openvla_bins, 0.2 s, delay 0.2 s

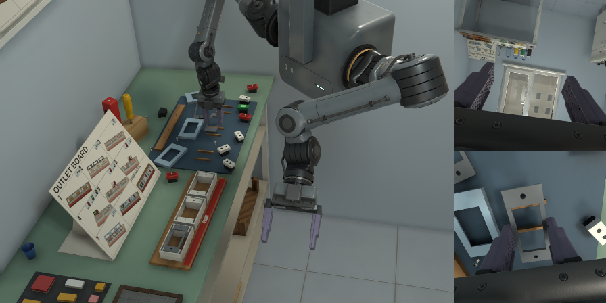R -51 -120 2314, 7 78 62, 97 10 -23, 45. L 133 193 1329, -19 92 -34, 96 11 -24, 94. Base. Camera 1403, -7 -78 -62

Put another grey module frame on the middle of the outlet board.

127 128 120 128 128 128 95 128 128 128 128 128 128 255 128 128 128
